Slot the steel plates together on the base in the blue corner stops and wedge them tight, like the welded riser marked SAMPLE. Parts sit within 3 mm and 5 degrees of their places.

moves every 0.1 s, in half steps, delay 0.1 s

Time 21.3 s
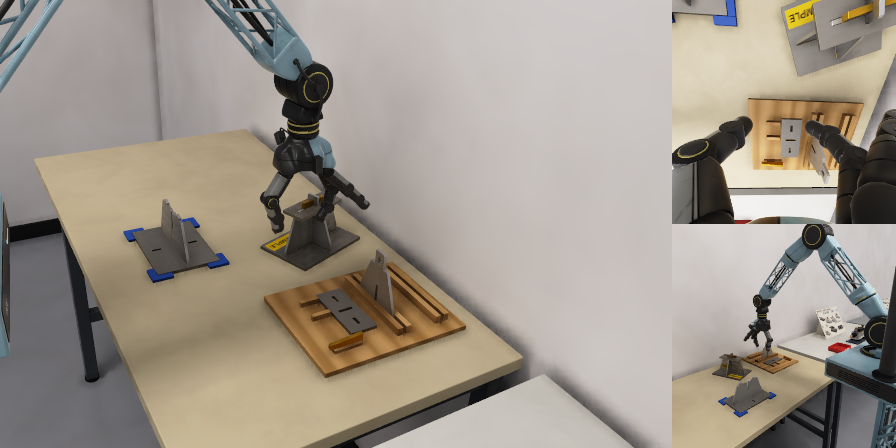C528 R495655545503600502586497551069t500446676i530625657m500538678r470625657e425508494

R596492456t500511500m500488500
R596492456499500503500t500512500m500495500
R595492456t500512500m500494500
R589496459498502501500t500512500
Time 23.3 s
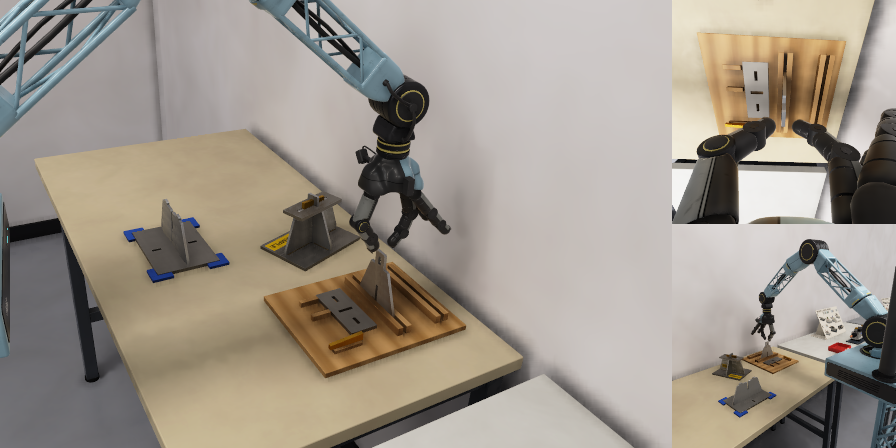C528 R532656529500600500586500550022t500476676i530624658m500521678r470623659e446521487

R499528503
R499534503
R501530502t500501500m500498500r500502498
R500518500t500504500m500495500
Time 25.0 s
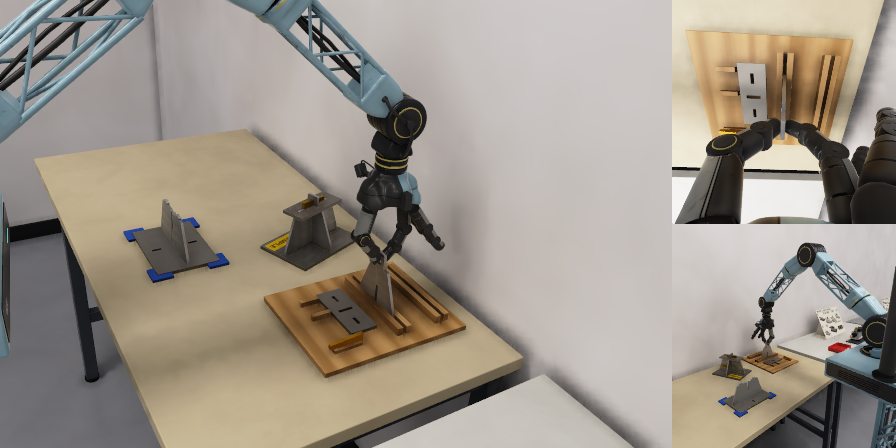C528 R532663529500600500586500550000t500486675i530619662m500509678r470613666e449525489

Ri500492506r500499500
Ri500492505
Ri500492505
hold
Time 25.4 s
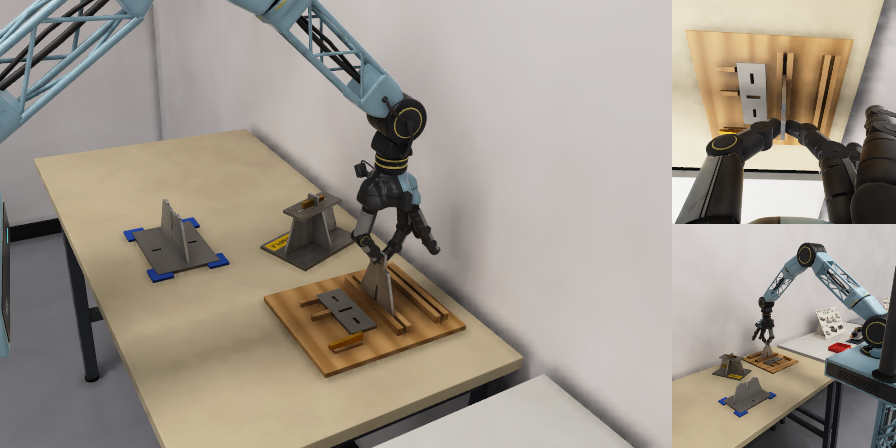C528 R532663529500600500586500550000t500486675i530609669m500509678r470604673e449525489

Ri500494503r500505497
R499496498
Ri500495502
Ri500495502
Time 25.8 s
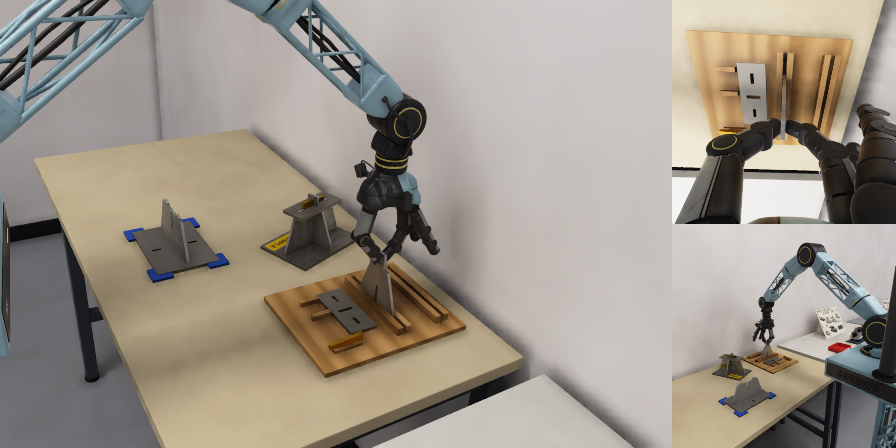C528 R532663529500600500586500550000t500486675i530601673m500509678r470605672e448525489

Ri500495502
hold
R498486501
R498470501
R485450506500506500500
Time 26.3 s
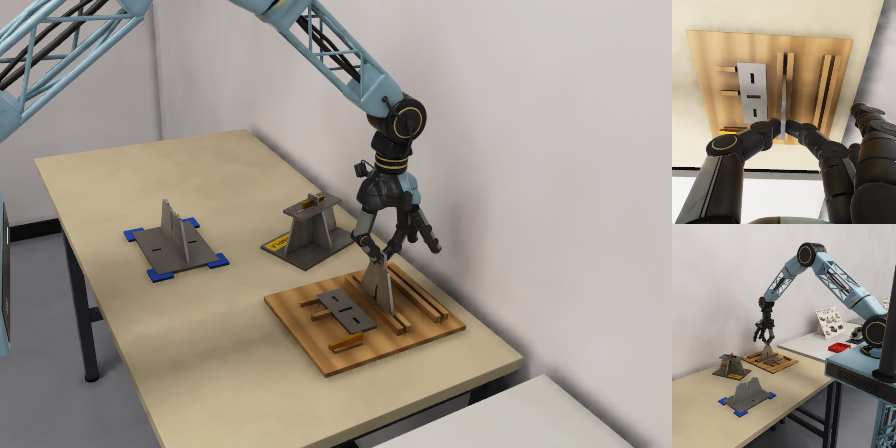C528 R532663529500600500586500550000t500486675i530595676m500509678r470608671e448524489

R465430514500514500500
R438434529500524500500
R417456539499532498500
R405476544499536498500
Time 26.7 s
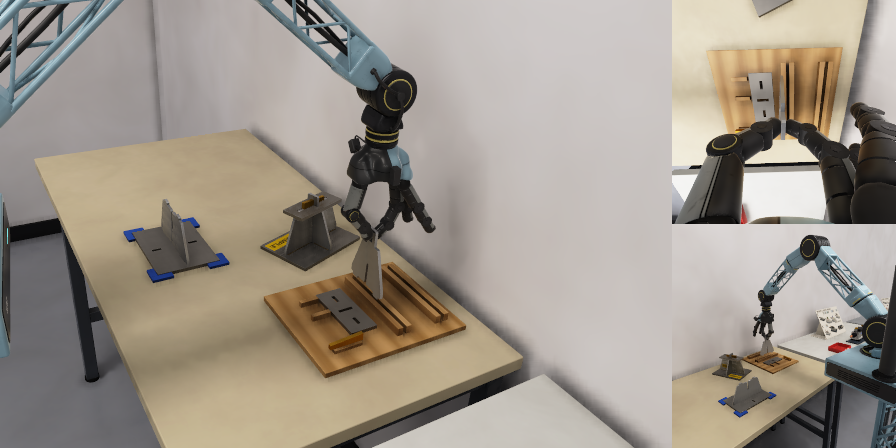C528 R525650532501600501591499541000t500486675i530595676m500509678r470608670e439516489

R404478544500538500500
R405478542500538500500
R404480544500538500500
R404480544500538500500
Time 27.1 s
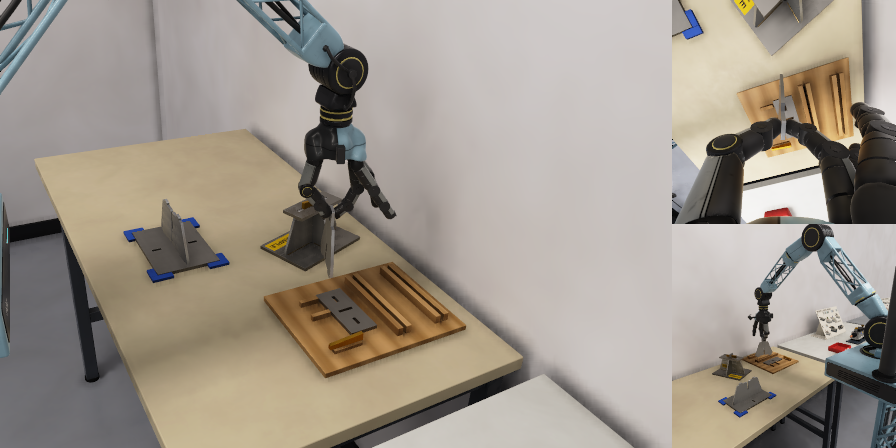C528 R505646542502600501599498514000t500486675i530595676m500509678r470608670e424507494

R404480544499536498500
R405480542499536498500
R404480544498538501500
R404480544498538501500
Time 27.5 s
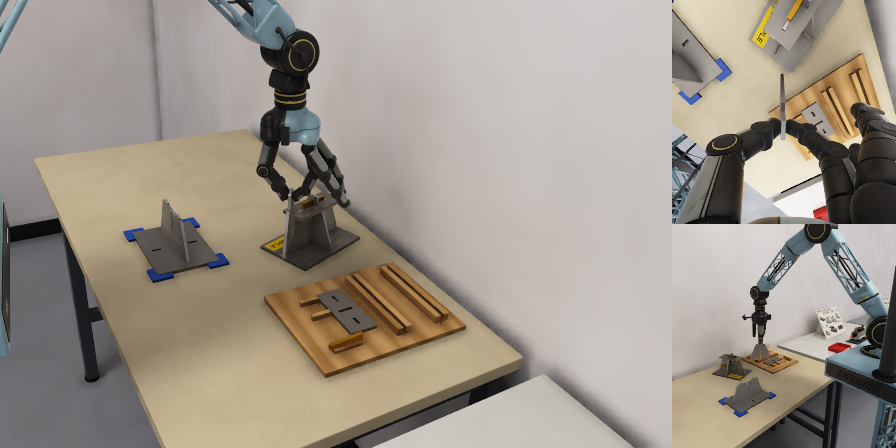C528 R484643551504600500599496486000t500486675i530595676m500509678r470608670e408501497

R405480544499538498500
R404480544499538498500
R404478544499536498500
R405480544498536501500
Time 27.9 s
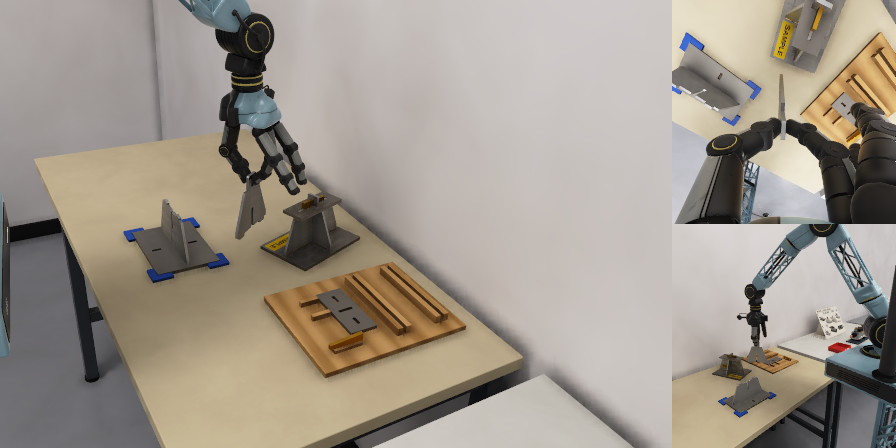C528 R463639560505600498591495458000t500486675i530595676m500509678r470608670e394497500

R405480544498538501500
R405480544499538498500
R404480544499538498500
R404484544498536501500e441500514
